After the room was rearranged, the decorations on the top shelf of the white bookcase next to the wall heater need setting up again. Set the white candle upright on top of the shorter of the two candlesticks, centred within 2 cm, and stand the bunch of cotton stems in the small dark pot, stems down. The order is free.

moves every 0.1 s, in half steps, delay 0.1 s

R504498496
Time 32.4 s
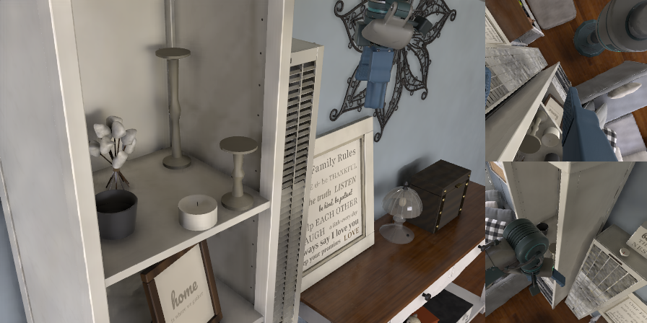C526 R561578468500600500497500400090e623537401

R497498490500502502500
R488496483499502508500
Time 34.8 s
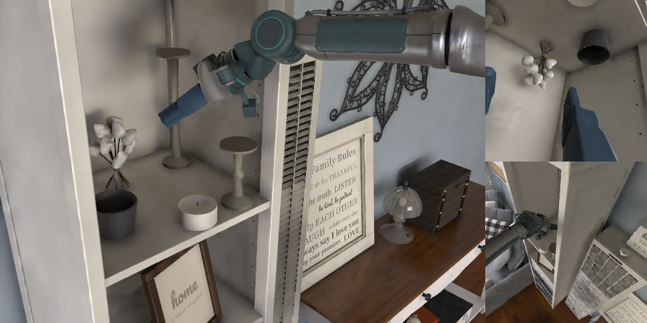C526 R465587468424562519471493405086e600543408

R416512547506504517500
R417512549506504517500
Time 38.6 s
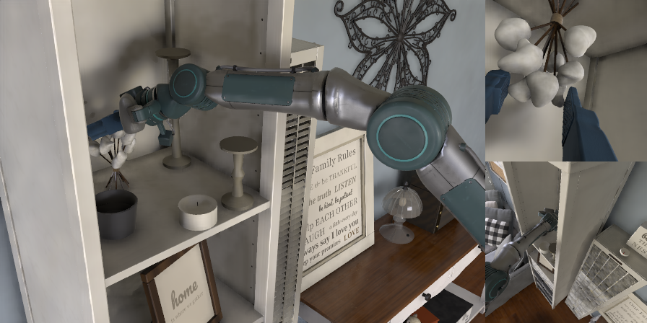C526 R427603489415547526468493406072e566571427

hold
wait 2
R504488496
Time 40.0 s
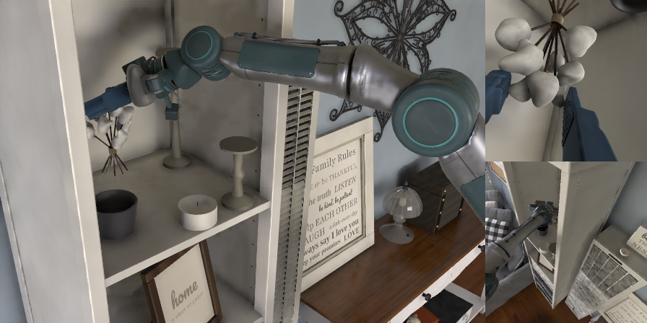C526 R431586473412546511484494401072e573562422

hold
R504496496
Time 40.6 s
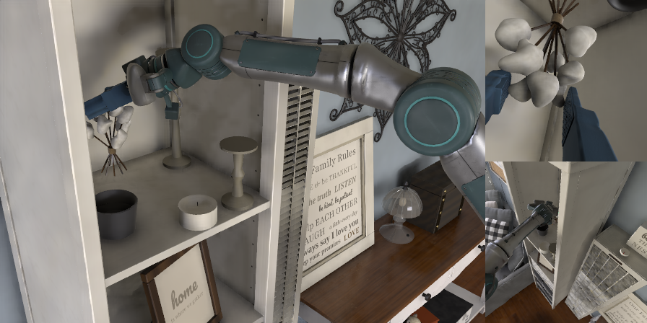C526 R431585472412546511485494401072e573562421

R517480448500486500500
R522478423500480500500
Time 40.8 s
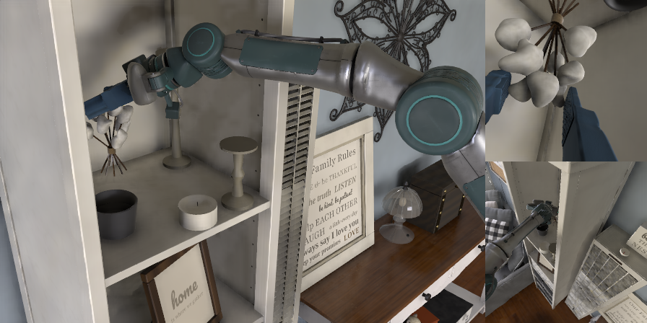C526 R432584470412546508487494401072e574561421

R526488405500474500500
R528508403500472500500
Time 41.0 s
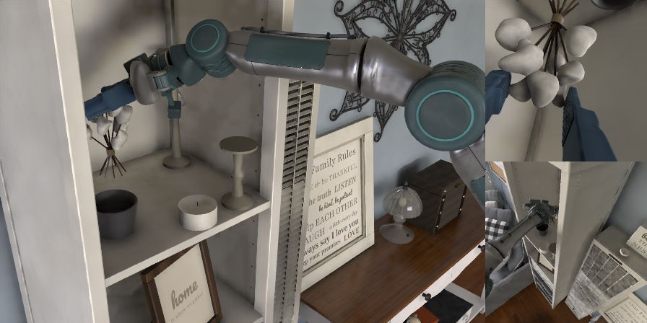C526 R434582463411546502494494400072e577558418

R524540425500480500500
R518566456500488500500
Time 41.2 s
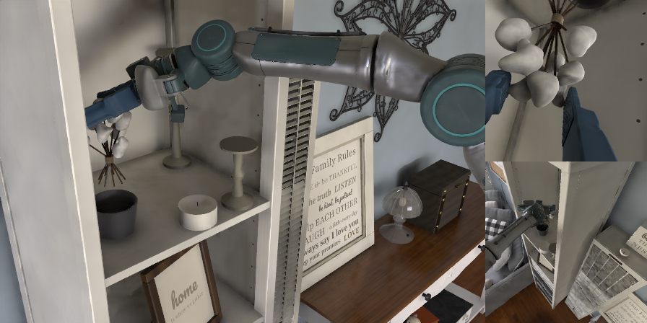C526 R436583452411546494504494400072e580555415

R508570481
R503558494
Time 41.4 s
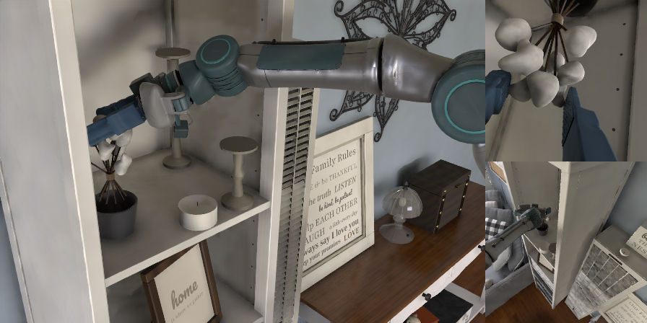C526 R438590447412546490508494401072e582554414

R504542496
R506530495
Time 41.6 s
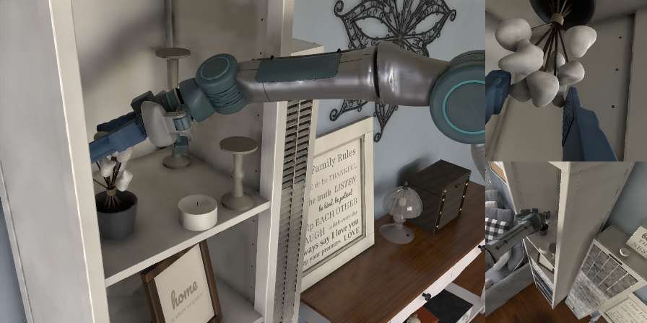C526 R438596447412546489509494401072e581554414

R506516495
R506508495
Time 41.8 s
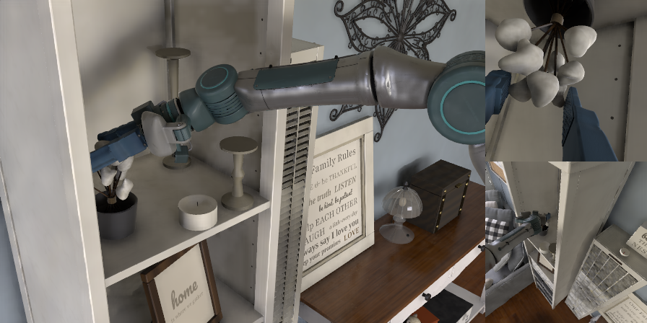C526 R438600447412546489509494401072e581554414

R504502496
hold
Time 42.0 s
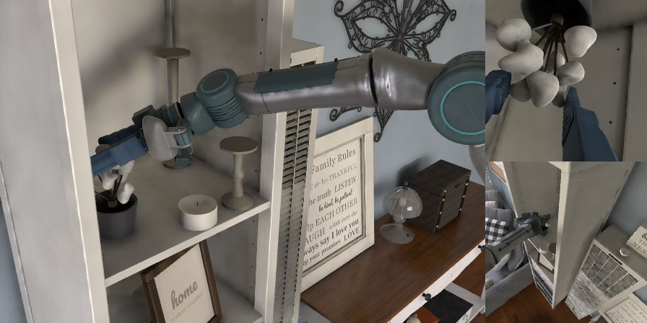C526 R438601446412546489509494401072e581554414

R504498498
hold
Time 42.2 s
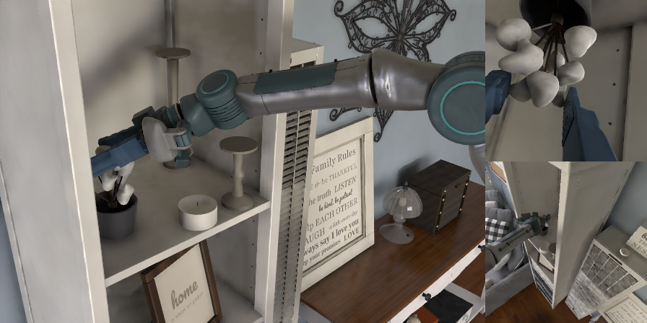C526 R438602446412546489509494401072e581554414

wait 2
R504496498500500500514
hold
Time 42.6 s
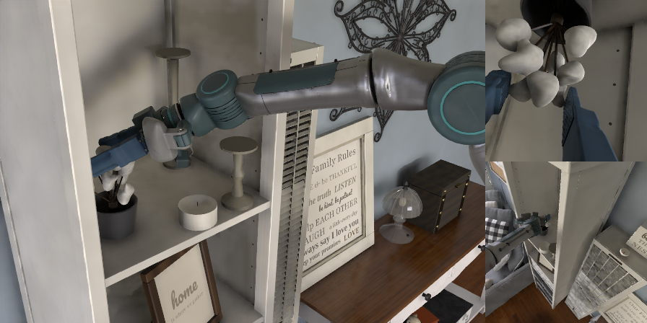C526 R438602446412546489509494401072e581554414

hold
hold
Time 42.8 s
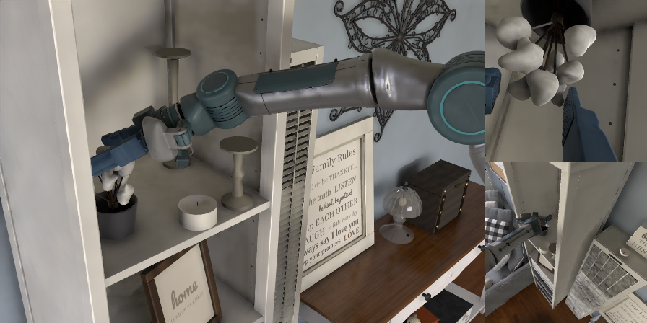C526 R438602447412546489509494401086e581554414

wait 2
R513492493
R527486491
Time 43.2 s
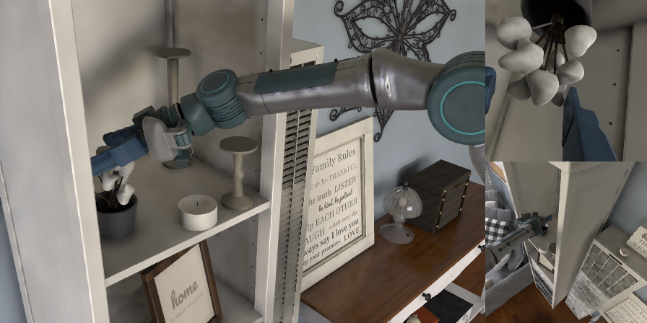C526 R438602447412546489509494401086e581554414

R548476495
R562474498500502498504
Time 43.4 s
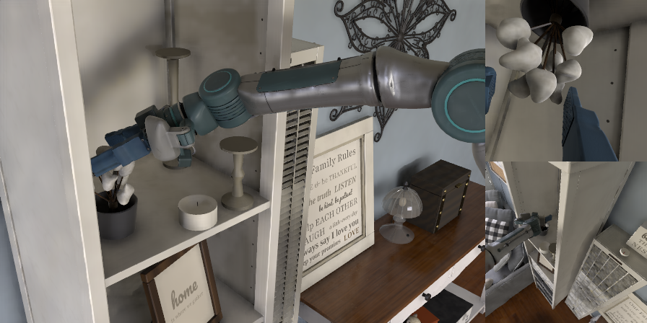C526 R440601446412546489509494401086e583553413

R560482494501510494500
R547500487501516488500
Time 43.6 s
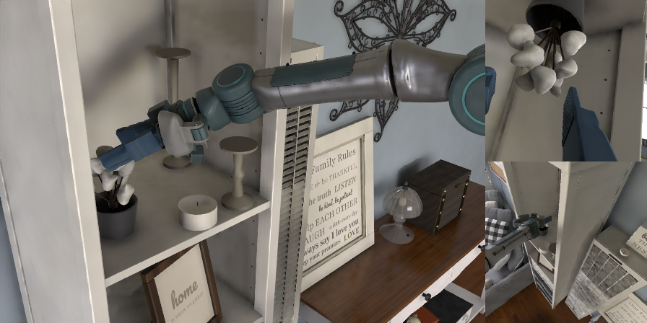C526 R446598446412546490508493401089e588549412

R534514482500520484500
R526518483500522484500
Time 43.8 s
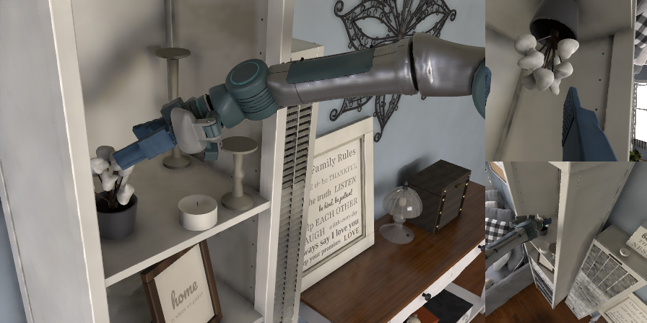C526 R452598445413549495502494400090e592547409

R527516485501524486500
R529516485499524486500
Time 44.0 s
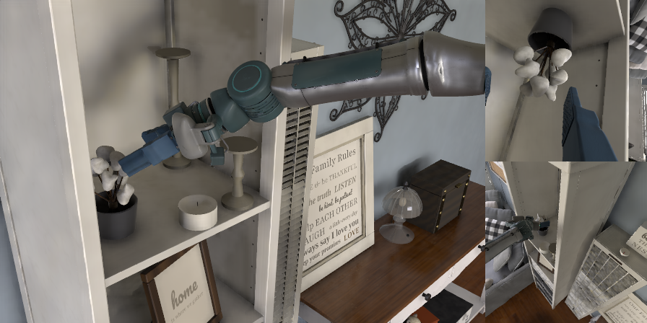C526 R454600444416554502494494400090e595545406

R531516487499522486500
R531518489499522486500
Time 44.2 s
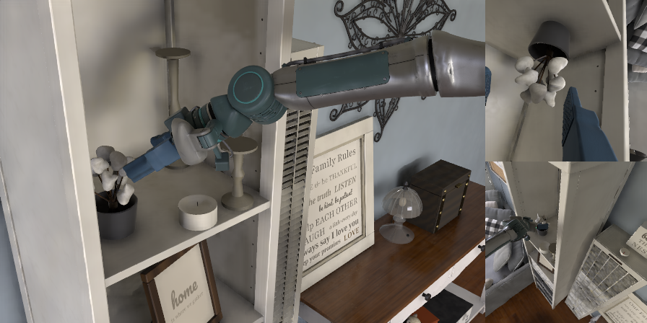C526 R457602442419558509485494401090e596544404

R529518489499524486500
R529518489497524488500
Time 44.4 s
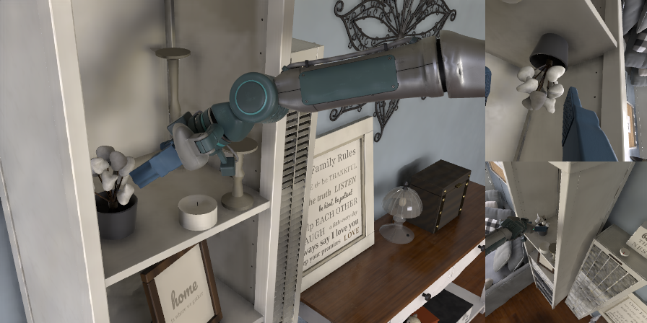C526 R460604441423562514477494403090e598543402

R527520491497524488500
R525524493497524488500
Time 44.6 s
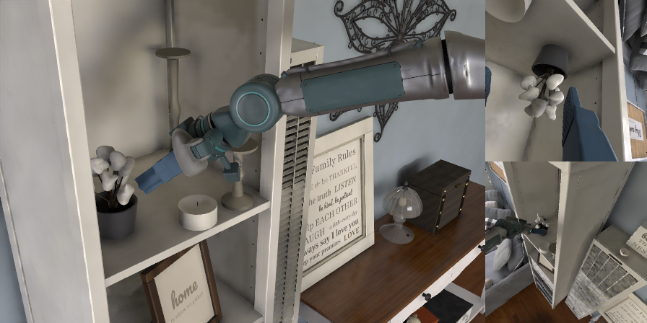C526 R462606440427566520468494405090e599543400

R524526496497524488500
R524528498497524488500
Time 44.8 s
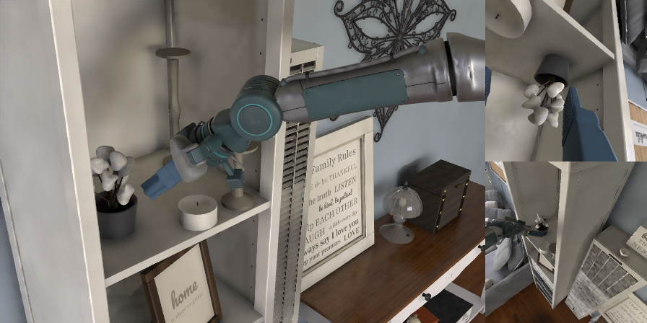C526 R465609439432569526460494409090e598543399

R525524505497526488500
R525522511497526490500
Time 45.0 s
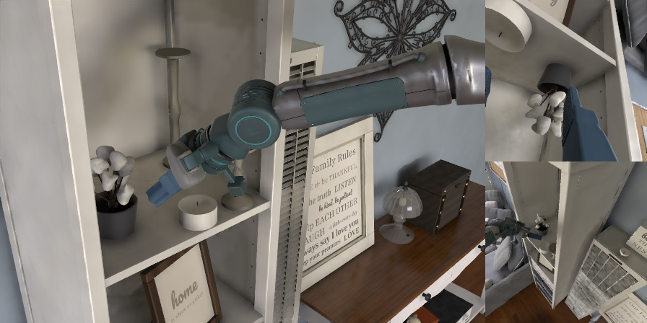C526 R467612439437572530452495412090e598543399

R524522518497524490500
R525522524497524490500
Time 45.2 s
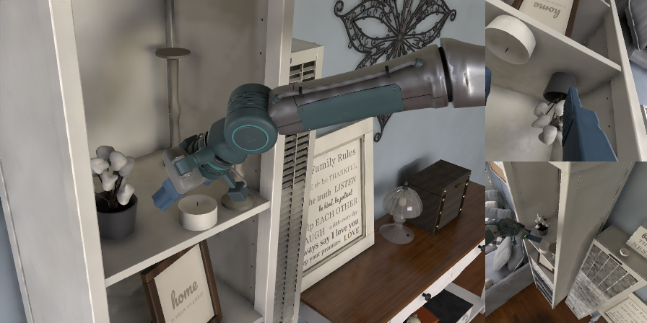C526 R469615440443574535444496418090e596543398

R526522534495524488500
R524524538495524488500
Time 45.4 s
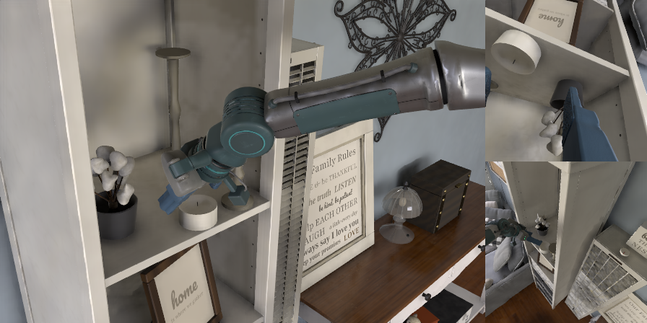C526 R471617443449577539437497423090e595544398

R524522542495524490500
R524518540497522492500
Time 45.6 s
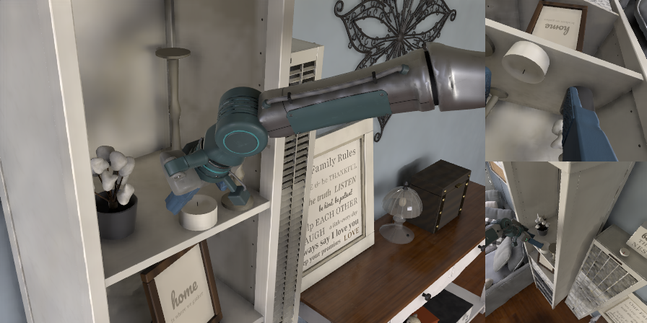C526 R474620447456580541430498429090e592545400

R519510530497516494500
R514506519498510496500
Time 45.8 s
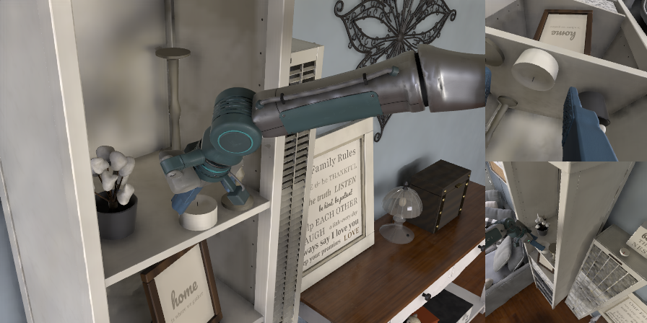C526 R476622451462582543424499435090e591546401

R507500507
R504498502
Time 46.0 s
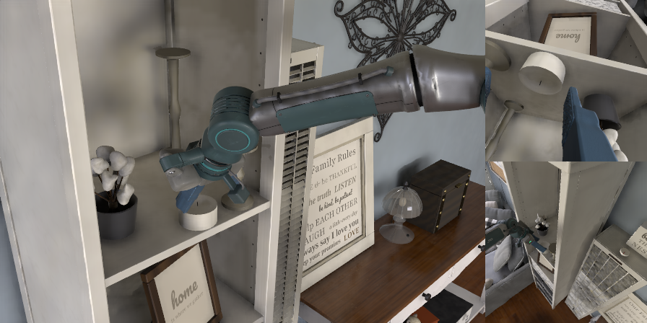C526 R477623454465583544422500438090e590547402

hold
hold
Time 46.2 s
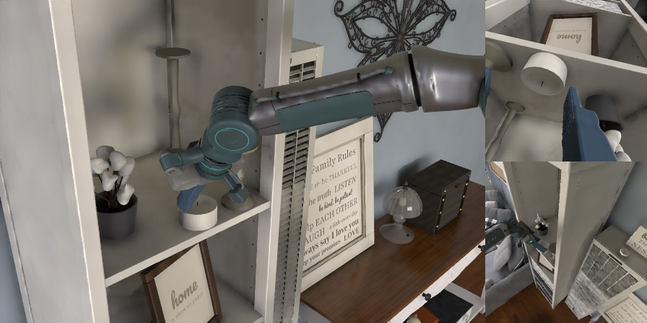C526 R477623454465583544421500438090e589547402

hold
R502498498
hold
R502498500
hold
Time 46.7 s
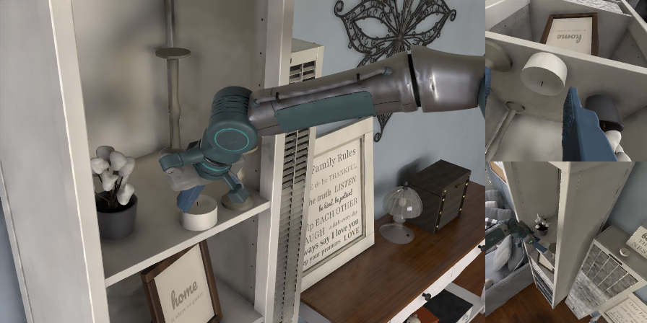C526 R477623454465583544421500438090e589547402

hold
hold
R496508502
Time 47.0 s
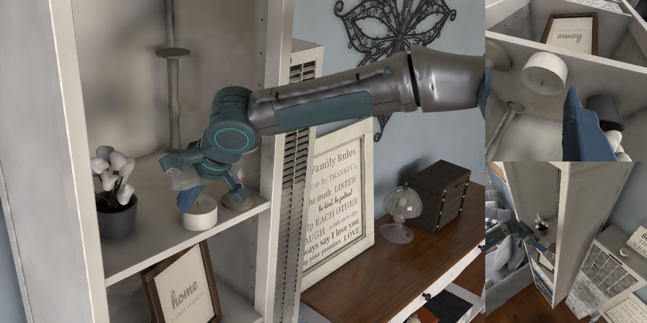C526 R477623455465583544421500438090e589547402

R491520509
R484532516
